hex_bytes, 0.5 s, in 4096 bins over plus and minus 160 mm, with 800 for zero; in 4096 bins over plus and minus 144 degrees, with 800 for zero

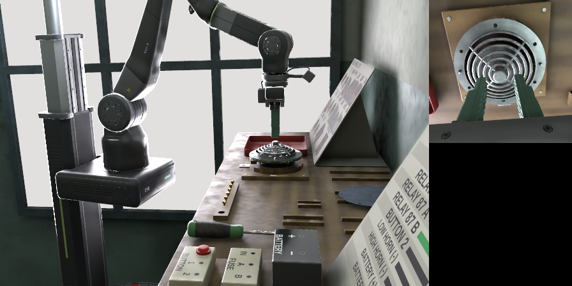R 151 267 1238, -1 100 0, -15 0 -99, 32. Base. Camera 378, -1 23 97, 100 4 0

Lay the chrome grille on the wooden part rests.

7FF812809800800800B61800800800
